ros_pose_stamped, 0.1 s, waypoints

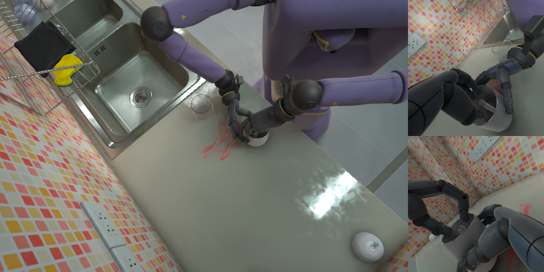R 435 -253 60, 49 83 -25, 86 -51 1, 74, tips 17 -5 106, 26 85 107, 7 85 107. L 442 -237 108, -1 -3 -100, -37 93 -3, 23, tips 17 -22 105, 26 -60 106, 7 -60 106. Camera 725 -290 846, -31 -15 -94, -7 99 -13
right_pose: {position: {x: 0.4350, y: -0.2531, z: 0.0600}, orientation: {x: -0.685, y: -0.394, z: -0.532, w: 0.302}}
right_gripper: {position: 0.0741}
right_thumb: {thumb_x: 0.0169, thumb_y: -0.0049, thumb_z: 0.1059}
right_index: {index_x: 0.0263, index_y: 0.0848, index_z: 0.1069}
right_middle: {middle_x: 0.0072, middle_y: 0.0848, middle_z: 0.1068}
left_pose: {position: {x: 0.4420, y: -0.2375, z: 0.1076}, orientation: {x: 0.187, y: -0.982, z: 0.014, w: 0.007}}
left_gripper: {position: 0.0231}
left_thumb: {thumb_x: 0.0169, thumb_y: -0.0218, thumb_z: 0.1052}
left_index: {index_x: 0.0263, index_y: -0.0605, index_z: 0.1063}
left_middle: {middle_x: 0.0072, middle_y: -0.0605, middle_z: 0.1063}

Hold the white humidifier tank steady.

right_pose: {position: {x: 0.4350, y: -0.2531, z: 0.0620}, orientation: {x: -0.689, y: -0.393, z: -0.529, w: 0.302}}
right_gripper: {position: 0.0591}
right_thumb: {thumb_x: 0.0144, thumb_y: 0.0099, thumb_z: 0.1079}
right_index: {index_x: 0.0263, index_y: 0.0749, index_z: 0.1075}
right_middle: {middle_x: 0.0072, middle_y: 0.0800, middle_z: 0.1075}
left_pose: {position: {x: 0.4198, y: -0.2090, z: 0.1776}, orientation: {x: 0.187, y: -0.982, z: 0.014, w: 0.007}}
left_gripper: {position: 0.0463}
left_thumb: {thumb_x: 0.0169, thumb_y: -0.0090, thumb_z: 0.1058}
left_index: {index_x: 0.0263, index_y: -0.0711, index_z: 0.1067}
left_middle: {middle_x: 0.0072, middle_y: -0.0711, middle_z: 0.1067}
